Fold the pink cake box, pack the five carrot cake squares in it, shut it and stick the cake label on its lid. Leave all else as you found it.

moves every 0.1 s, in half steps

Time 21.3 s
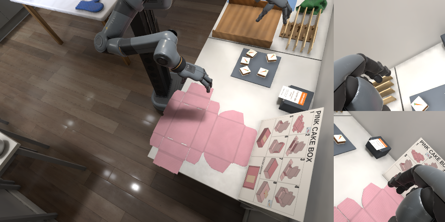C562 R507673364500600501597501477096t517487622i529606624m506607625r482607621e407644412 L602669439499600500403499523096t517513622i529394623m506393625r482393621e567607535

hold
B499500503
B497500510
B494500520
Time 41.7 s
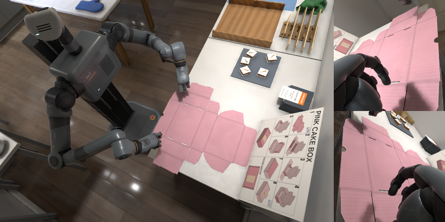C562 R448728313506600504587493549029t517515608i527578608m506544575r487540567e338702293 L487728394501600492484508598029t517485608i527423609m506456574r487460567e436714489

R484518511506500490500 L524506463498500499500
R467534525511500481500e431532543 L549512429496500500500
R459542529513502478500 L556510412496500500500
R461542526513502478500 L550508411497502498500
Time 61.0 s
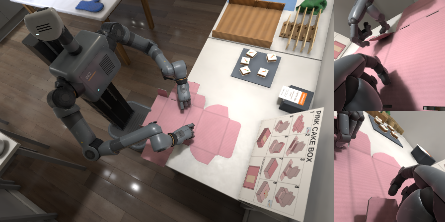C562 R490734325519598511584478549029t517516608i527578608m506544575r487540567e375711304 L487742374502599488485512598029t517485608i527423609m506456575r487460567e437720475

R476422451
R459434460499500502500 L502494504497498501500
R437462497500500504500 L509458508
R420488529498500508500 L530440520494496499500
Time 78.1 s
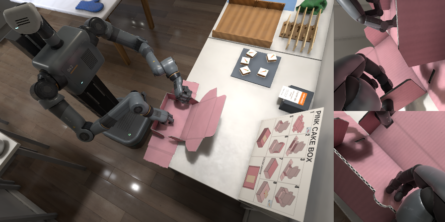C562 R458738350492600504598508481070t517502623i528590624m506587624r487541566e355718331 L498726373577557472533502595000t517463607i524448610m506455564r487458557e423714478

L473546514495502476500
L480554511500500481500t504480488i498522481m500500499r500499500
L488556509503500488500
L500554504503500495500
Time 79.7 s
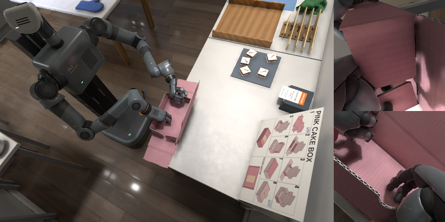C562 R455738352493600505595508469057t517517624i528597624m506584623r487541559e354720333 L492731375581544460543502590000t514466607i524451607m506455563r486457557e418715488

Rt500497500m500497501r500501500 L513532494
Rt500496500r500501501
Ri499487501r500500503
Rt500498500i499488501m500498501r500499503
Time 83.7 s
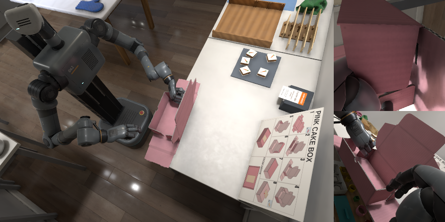C562 R420716324532594509591467525082t517497624i528596625m506595625r487539583e304719325 L492732376584547471532500595000t515465607i524450609m506455563r486457557e412721484

Ri501508498r495563527
Rr497536506
Rr498517498
Rm500501500r499507498
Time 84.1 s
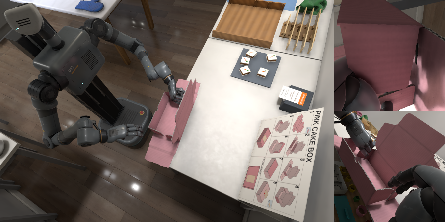C562 R420716324532594509591467525096t517487622i529606623m506606625r483601622e304719325 L492732376584547471532500595000t515465607i524450609m506455563r486457557e412721484

R501518479504492493500t500505502i499490502m500495500r500498499
R495544441510478483500t500511502i498484502m500489500r501489500
R489562412515468474500i499485501m500489500r501488500e497504510
R487566404517466471500t500511501i499490500m500489500r501489500e523508504
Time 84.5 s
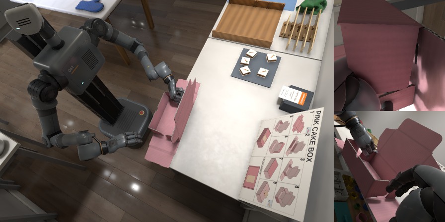C562 R418723314540589520582455535081t517496624i528591625m506597625r483594621e303720327 L492732376584547471532500595000t515465607i524450609m506455563r486457557e412721484

R488566407517464471500t500511500i499490500m500489500r501489500e547506491
R492564412517464471500t500510500i499489500m500488500r501488500
R497564422515468474500t500509500i499490500m500488500r501488500
R504566438512474479500t500510500i500496500m500489500r500495500
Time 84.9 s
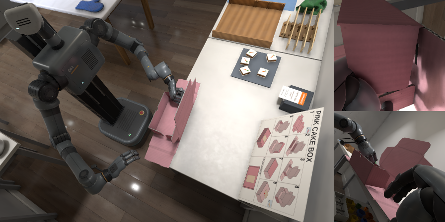C562 R416737296550575543559434547056t517508624i526579625m506583625r484580621e317719322 L492732376584547471532500595000t515465607i524450609m506455563r486457557e412721484

R510568452512478484500t500509500i500497500m500495500r500496500
R518570473509480489500t500500499i500497499
R526574495506484494500t501511498i499491498m500495498
R532566517504488498500t500503500i500499500m500498500
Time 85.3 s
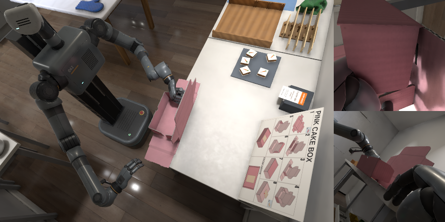C562 R419751291551566556543425549043t517515623i526573624m506577624r485577621e337713315 L492733376584547471532500595000t515465607i524450609m506455563r486457557e412721484

R533538543t500507500i500498500m500497500
R531514551t499498501i500504501m500501501
R516504532m500501500
hold
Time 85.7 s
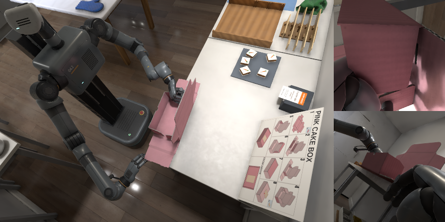C562 R425755299549565557542424550039t517519624i526574625m506575625r485576621e340715319 L492733376584547471532500595000t515465607i524450609m506455563r486457557e412721484

hold
hold
R503496499
R505474503500496500500
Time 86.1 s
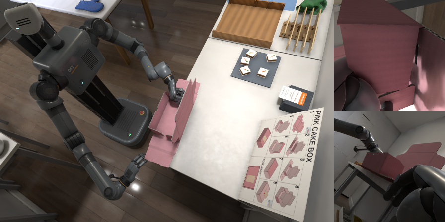C562 R425755299549565557542424550041t517518624i526575625m506576625r485576621e339716319 L492733376584547471532500595000t515465607i524450609m506455563r486457557e412721484

R507450504500492500500
R508434507499488502500r500501500
R510428511498486503500
R517422522495484504500r500505501
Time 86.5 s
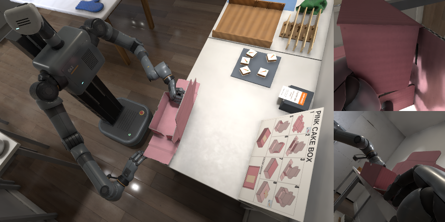C562 R426742300544566560539425554041t517518624i526575625m506576625r485574621e338715318 L492733376584547471532500595000t515465607i524450609m506455563r486457557e412721484

R519422530494482503500e503488488
R522428538495482504500
R526436543496486502500r500502500
R529442550499488502500
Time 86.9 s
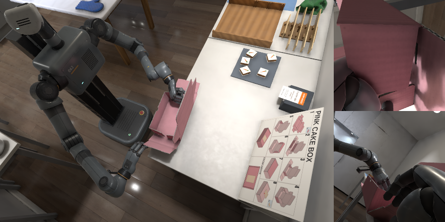C562 R430726308535570562534429561041t517518624i526575625m506575624r485577621e340713316 L492733376584547472532500595000t515465607i524450609m506455563r486457557e412721484

R531450558500490500500m500501500
R534460564500492500500
R529476554497494501500
R507496504497496501500r500500499
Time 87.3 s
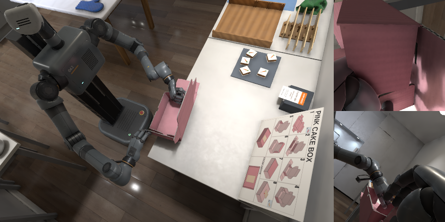C562 R436717321530571563530430565041t517518624i526575625m506575624r485577621e343714318 L492733376584547472532500595000t515465608i524450609m506455563r486457557e412721484

R484514449500496500500
R472524421499498502500 L500522500501500494500
R475524427
R486514457
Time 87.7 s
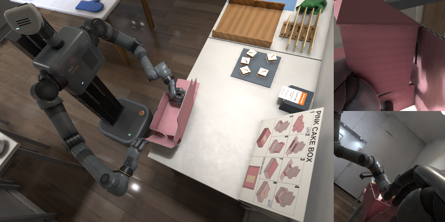C562 R431721308529572563529430566041t517518624i526575625m506576624r485577620e344709314 L492733376584547472532500595000t515465608i524450609m506455563r486457557e412722483

R496506486r500500501
hold
hold
R539500488496508502500r500499500
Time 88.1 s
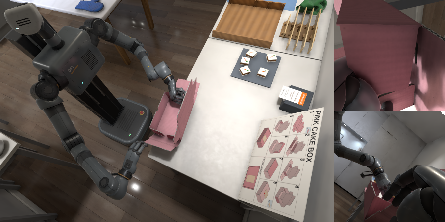C562 R430722306529572563530431566041t517518624i526575625m506576624r485577621e345708313 L492733376584547472532500595000t515465608i524450609m506455563r486457557e412721483

R576498477496516502500
R593496480497518501500
R590498493499514502500 L500522500
R578494521503502499500
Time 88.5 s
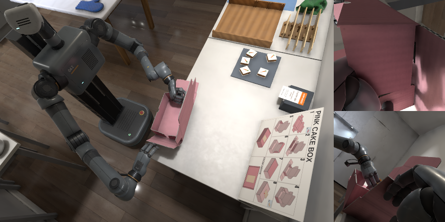C562 R447721303535573559537432563041t517518624i526575625m506576624r485576621e358701313 L492733376584547472531500595000t515465608i524451609m506455563r486457557e411722483

R566486550505488496500
R555482565499482490500
R550482569495480485500
R544496570490488485500
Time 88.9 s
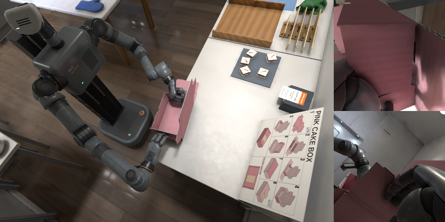C562 R459717315533571563525430566041t517518624i526575625m506576624r485576621e370695317 L492733376584547472532500595000t515465608i524451609m506455563r486457557e412721483

R537512568489496487500
R523526548488500488500i500502500e489532514
R514530524487502495500
R509522512480504502500i500504500
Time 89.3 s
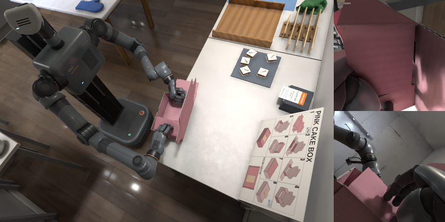C562 R464721325537574557518434573041t517518624i526574624m506576624r485576621e369700321 L492733376584547472532500595000t515465608i524451609m506455563r486457557e412721483

R508514510470506508500i500503500
R508512510465508512500
R508514510465508512500
R508512510465508512500
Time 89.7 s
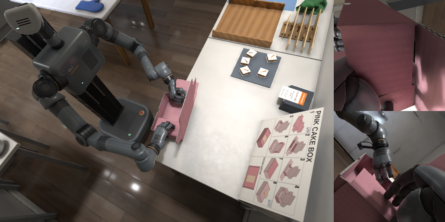C562 R465723327534587536526454585043t517518624i526578624m506576624r485576621e366702320 L492733376584547472532500595000t515465608i524451609m506455563r486457557e412721483

R509514508465508512500
R508520507467508508500i500498500
R505522503469508505500i500498501
R503524502470508503500i500497501
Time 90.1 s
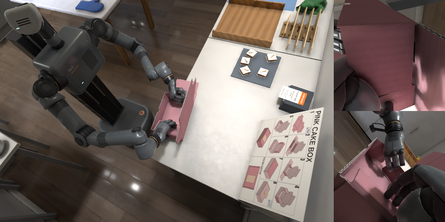C562 R466726328530595513533477592043t517518624i526579625m506576624r485576621e364703319 L492733376584547472532500595000t515465608i524451609m506455563r486457557e412722483

R505526503470508503500
R505530503470508503500i500495500
R503536502469508505500i499494499
R502544492466506510500t501503499i500497499r500499500 L500520500
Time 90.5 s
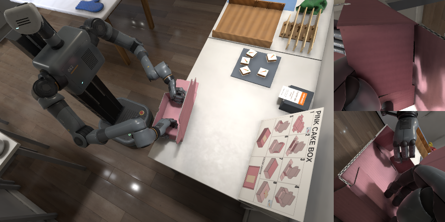C562 R467727329530595492538496592047t516515624i527581625m506576624r485576621e362704319 L492733376584547472532500595000t515465608i524451609m506455563r486457557e412721483

R502554485462506517500t501508499i500495500m500499500r500497500
R506564482460508521500t501510499m500498500
R508572482460512521500
R508572479471510518500t500511499i499491500r500499500
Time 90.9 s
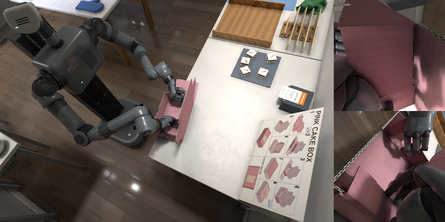C562 R468728330523593470541518589050t517512624i527582624m506575621r485573621e366702320 L492733377584547472532500595000t515464608i524450610m506455563r486457557e412721483

R510510492502500501500t500515498 L510510492502500501500
Rt500518498i499493501m500501504
Rt501518498i499491500m500499502
Rt501517498i499490499m500497501
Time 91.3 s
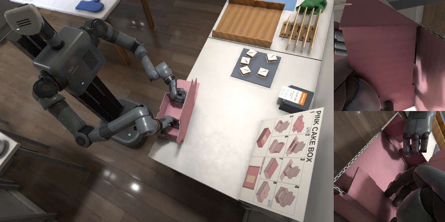C562 R469727330525593474541515590049t516513624i527582625m506575623r485573621e365702319 L493733376583548472532500595000t515465608i524450609m506455563r486457557e413721483

hold
R502514497t502520497i499489498m500497500 L500508500
hold
Rt502522497i499488499m500497500
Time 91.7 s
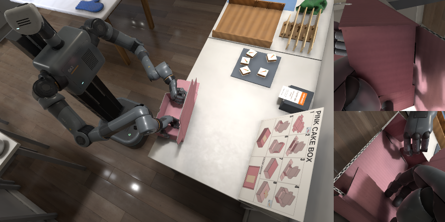C562 R469728330525593473541516590049t516512624i527582624m506574623r485573621e365702319 L493733376583548472532501595000t515465608i524450609m506455563r486457557e413721483

R500512496503498502500 L504506500
R498508492515494502500t502524496i499487499m500496500 L512502495
R495506488522494502500t502525496i499486499 L513502494
R495504488525492501500i499484498m500495499 L509504496
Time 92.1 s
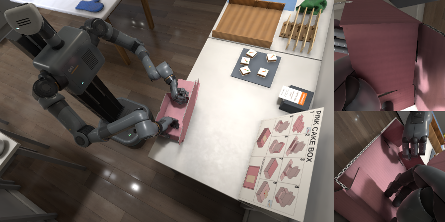C562 R469727329526595483538506592043t516517624i527580625m506573623r485573621e365702319 L495732375583548472532501595000t515465608i524451609m506455563r486457557e414721482

R494504490524492498500t502523495i499487498m500497500
R494504490524492498500i499488498m500497500r500499500 L503504499
R494502490527492497500t501514497i500493499m500499501r500498500
R496500491530490497500t501507499i500496499m500500501 L501506498
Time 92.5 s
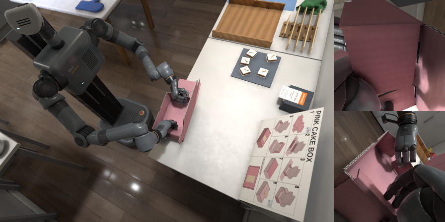C562 R468726328529596503532487594032t517525623i526575624m506572624r485572621e364702319 L495732375583547472532501595000t515465608i524451609m506455563r486457557e414721482

R496498491531490495500t501502500i500498500m500501500
R498498492529492494500t500499501i500500501
R499498495522494494500t500501500i500499500m500499500
Rt500501500m500499501r500498500
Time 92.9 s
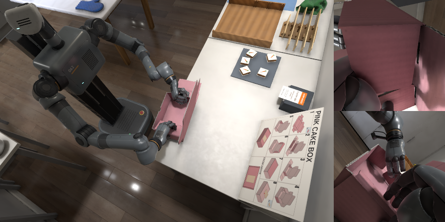C562 R467725327533591524526467591033t517524623i526576625m506572624r485571621e366702320 L495732375583547472532501595000t515465608i524451609m506455563r486457557e414721482

Rt500501500
Ri500499500r500498500
Rt500500501
R502504501496502502500
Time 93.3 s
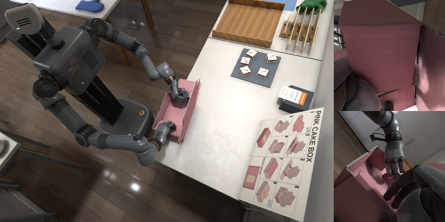C562 R467725327533591525525466591034t516523624i526575624m506571625r485568621e366702320 L495732375583547472532501595000t515465608i524451609m506455563r486457557e414721482

R505508503489504503500
R507512504486506504500t500500499i500500501
R506512506485506503500
R507514504483506502500
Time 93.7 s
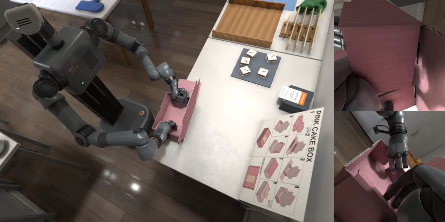C562 R468726328532594514530476592036t516521623i526576625m506572625r486568621e365702320 L495732375583547472532501595000t515465608i524451609m506455563r486457557e414721482

R507518504484506504500t500501500m500500499
R508520502484506504500i500499499
R506522501484506504500
R505524499483506506500m500499501
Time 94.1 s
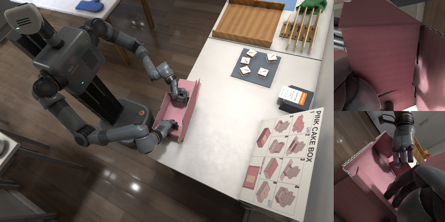C562 R469727328531595502534487593039t516519624i526577624m506573623r486568621e365703320 L495732375584547472532501595000t515465608i524451609m506455563r486457557e414721482

R503502499500500500500 L503502499500500500500
R502502497
Ri500498500
hold
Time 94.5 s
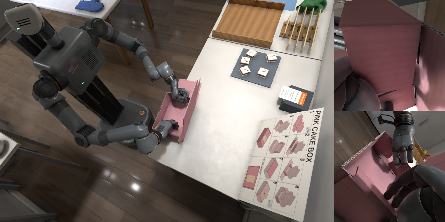C562 R469727328531595504533485593039t517519624i526577624m506573625r486568621e365703320 L495732375583547472531502595000t515465608i524451609m506455563r486457557e414721482

hold
hold
R499502497503500499500
R496498495514496496500
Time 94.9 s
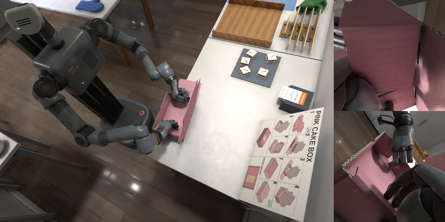C562 R469727328532595506533483593039t516519624i526577625m506573625r486568621e365703320 L495732375583547471531502595000t515465608i524451609m506455563r486457557e414721482

R495494492527494493500
R493492491536492491500
R492490490536492491500
R494490490534492490500
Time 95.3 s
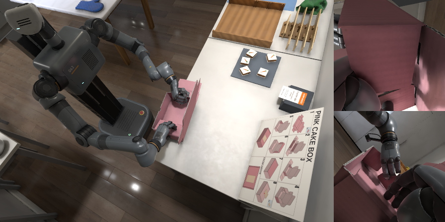C562 R467725327537588531526458587038t516520624i526576625m506572625r486568621e365703320 L495732375583547471531502595000t515465608i524451609m506455563r486457557e414721482

R496492491535492493500
R496494491535490493500t501503500
R496494491533490492500
R499496495520494493500
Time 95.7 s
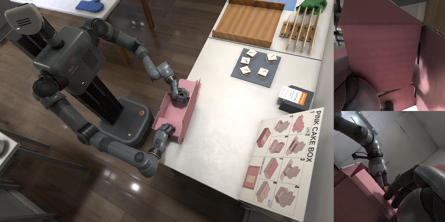C562 R467722326540574554517437575037t517520624i526576624m506572625r486568621e369700321 L495732375583548472531502595000t515465608i524451609m506455563r486457557e414721482

hold
hold
R502502504487504506500 L500506500
R505506508474508508500 L500508500
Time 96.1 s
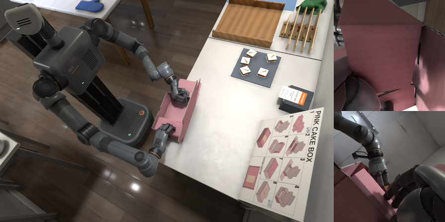C562 R467723326539578549519441579036t517521624i526576624m506572625r486568621e369700321 L495732375583547472531502595000t515465608i524451609m506455563r486457557e413721482

R505508508470508508500 L500510500
R507508509470508508500
R507510511470508508500
R507510511470508508500
